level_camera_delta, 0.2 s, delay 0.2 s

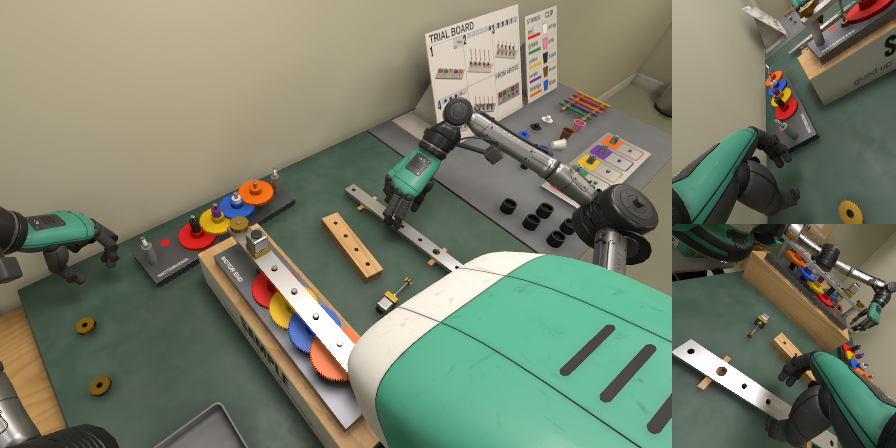R 191 564 532, 0 100 0, -72 0 -70, 51, tips 15 14 124, 24 80 125, 7 80 125, -10 41 66, -22 39 59. L -363 551 358, 0 100 0, -60 0 -80, 33, tips 15 -22 125, 24 -70 125, 7 -71 126, -10 -40 66, -21 -39 59. Base. Camera 621, 6 75 66, 100 -8 0

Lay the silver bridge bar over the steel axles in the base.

R498522502500500500491t500508500i500496500m500496500r500499500l500500499 L500500500500500500501t500500500i500500500m500500500l500500500 B500500500
